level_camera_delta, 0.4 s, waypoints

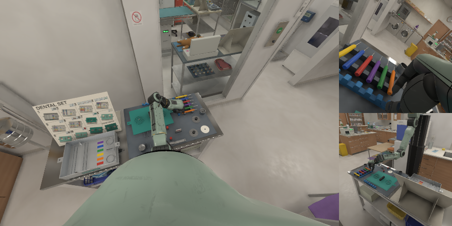R 72 782 566, 22 97 5, 95 -22 20, 10, tips 20 35 149, 21 77 150, 8 52 89, -13 48 79. Base. Camera 1699, 0 82 57, 100 0 0

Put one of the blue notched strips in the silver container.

R495490525500500500495t500503499i500498500m500500499r500500500
